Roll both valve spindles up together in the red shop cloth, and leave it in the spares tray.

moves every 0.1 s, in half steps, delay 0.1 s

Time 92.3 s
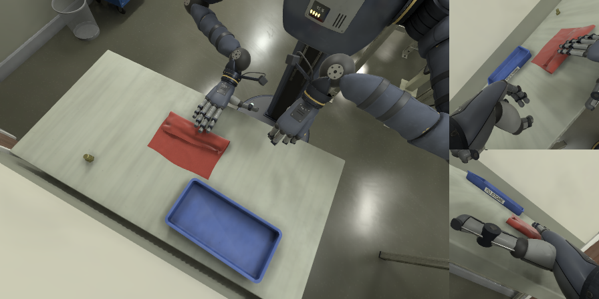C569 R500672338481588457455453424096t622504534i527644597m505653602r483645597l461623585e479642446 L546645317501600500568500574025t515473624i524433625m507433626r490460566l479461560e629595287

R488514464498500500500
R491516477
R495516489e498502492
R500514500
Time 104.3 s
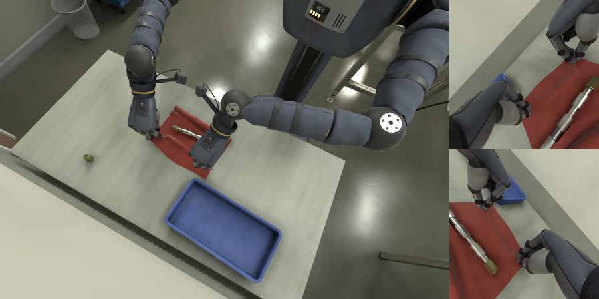C569 R453657321500600498491498400000t516545624i524551626m505544624r490543556l478542551e458615425 L489657301499600499568502574000t514459625i523452625m506450625r490459564l479461558e586601300

Li499502499r500500497l500500498
Lt501490497i500501499m500503499r500500497l500500498
Lt502493498i501500500m500501499l500499498
Lr500499500l500499500
Lt501494498i500499500r500500501l500500501
Lr500500502l500501502
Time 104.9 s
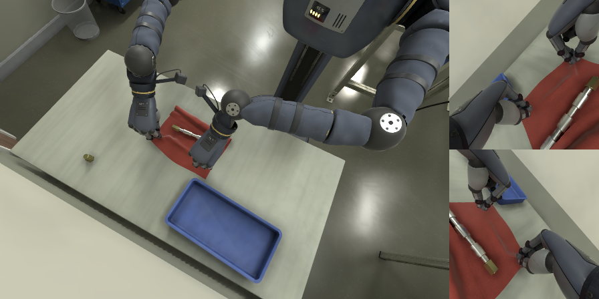C569 R453657321500600498492498400000t516545624i524551626m505544624r490543556l478542551e458615425 L489657301499600499568502574000t514459625i523452625m506450625r490459562l478460556e586601300

hold
Lt501492497i500501499m500502499
Lt501491497m500503499r500500499l501499499
hold
Lt501493498i499500500m500502499
Lt501494498i500499500
Lt501493498i501497501
L505500495502500498500t501498499i501495501m500497500r500500501l500500501
L512502489t501510500i501487502m500487501r500500502l500500502
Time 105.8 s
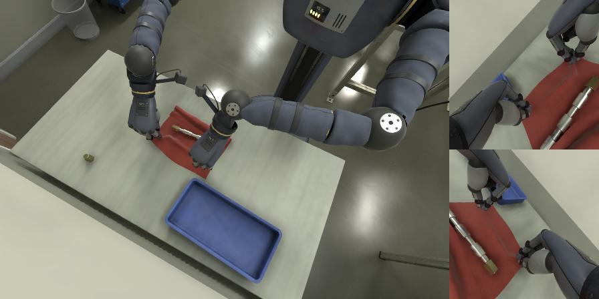C569 R453657321500600498491498400000t516545624i524551626m505544624r490543556l478542551e458615425 L490658301499600499568501573000t514459625i524451625m506449625r490459562l479460556e586601300

L515504486502500498500t501518500i501479501m500479502
L517506486t501520500i501477500m500482500r500500502l500500502
L514508491502500500500i500485498m500488499r500500502
L507508496502500500500l500501501
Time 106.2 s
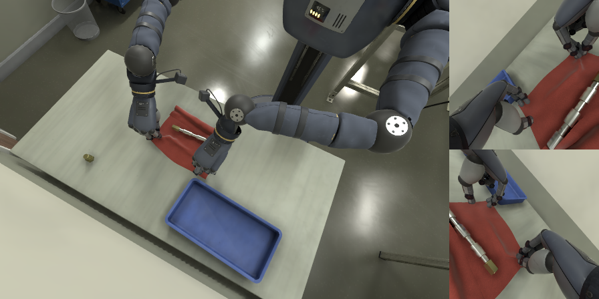C569 R453657321500600498492498400000t516545624i524551626m505544624r490543556l478542551e458615425 L493659298500600500568500573035t515478625i524429626m506428625r490459565l479460559e589601299

L503508497r500501501
L503508497
L503508497
L502508500
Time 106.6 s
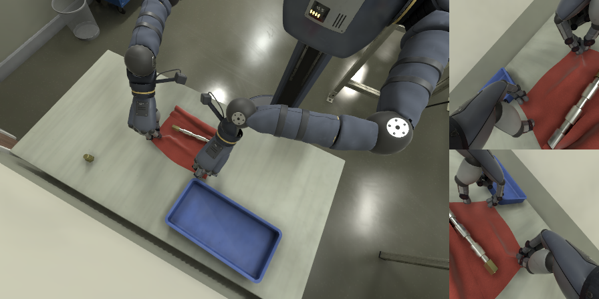C569 R453657321500600498491498400000t516545624i524551626m505544624r490543556l478542551e458615425 L494661298501600501568499573039t515480624i524427626m506426625r490460566l479461559e590602298

L500508500
L498506500
L500504500
Li500499500
